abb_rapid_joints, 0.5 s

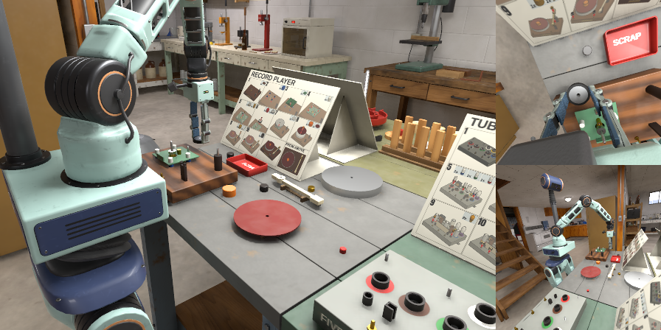R joints -26 47 24 89 -23 48 58, 445 374 90, 0 1 -100, 0 -100 -1, 50. Torso joints 440. Base. Camera -134 -642 487, 56 73 -40, 79 -61 0
MoveAbsJ [-25.6,47.4,24.0,88.6,-23.2,48.5,57.9], vmax, fine, tool0;
g_MoveTo 50.0;
Set_torso [440.5];
Set_base [0.0,0.0,0.0];

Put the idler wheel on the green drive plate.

MoveAbsJ [-24.5,37.3,25.6,102.6,-20.6,45.4,60.1], vmax, fine, tool0;
g_MoveTo 40.4;
Set_base [0.0,-0.1,0.0];
